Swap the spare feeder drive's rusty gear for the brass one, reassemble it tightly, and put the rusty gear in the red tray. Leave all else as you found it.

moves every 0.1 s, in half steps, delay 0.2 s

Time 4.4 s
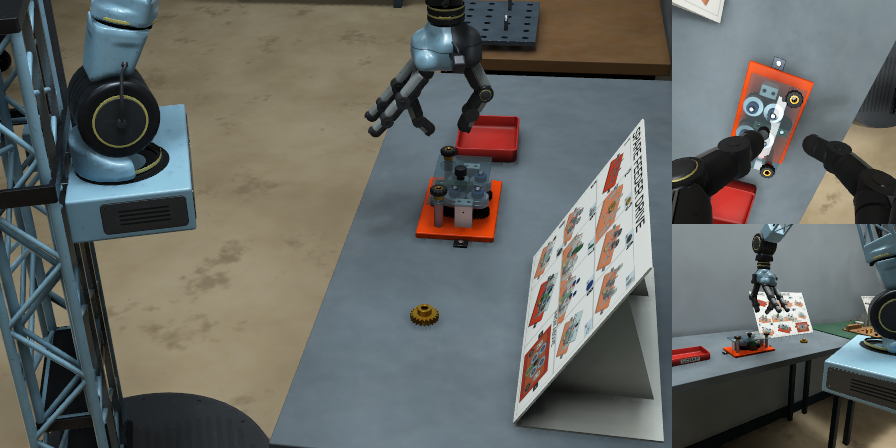C530 R537688653500600501400500496037t500468676i530620661m500529678r470620661e440557667

hold
hold
R498512500
R494530501
R486552500500498500500
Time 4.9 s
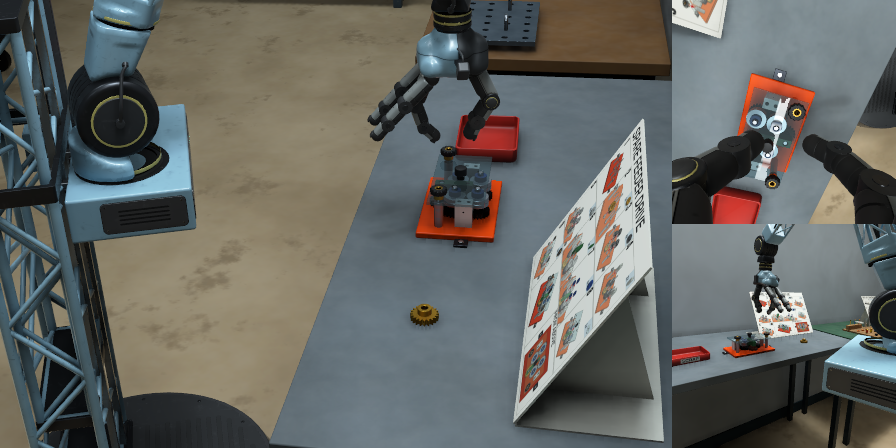C530 R538689650499600500400499497037t500468676i530625657m500529678r470625657e442558667

R476570500
R474576500500498498500
R480572501500498498500
R488560500500498500500
R496546499
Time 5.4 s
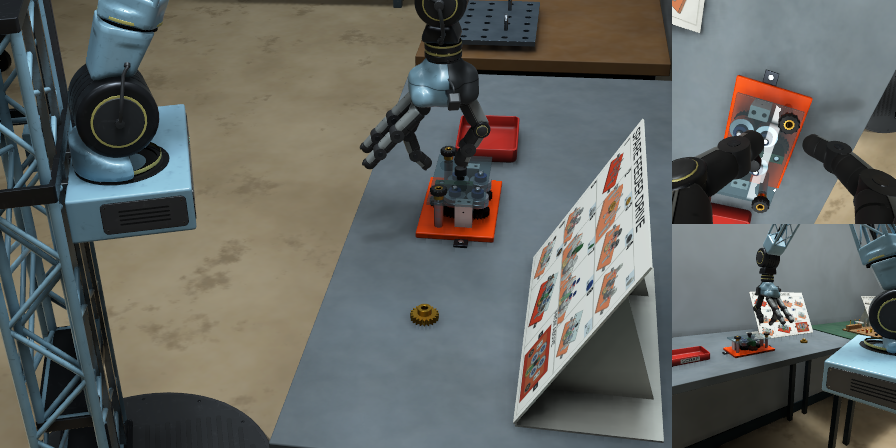C530 R534703650500600500400500496037t500468676i530625657m500529678r470625657e447560668

R500530500
R498518500
R500508500
hold
R500500500
